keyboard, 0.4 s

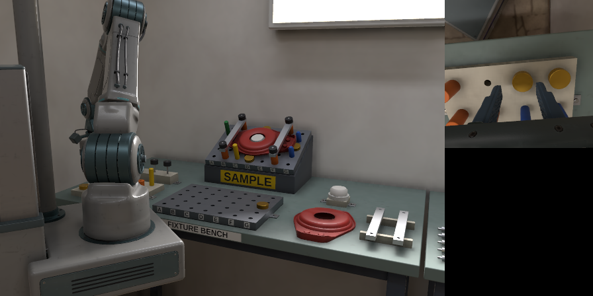R -389 394 1345, 0 100 0, -90 0 44, 48. Base. Camera 455, 0 22 98, 100 0 0

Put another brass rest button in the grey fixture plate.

> a3 f10 w1
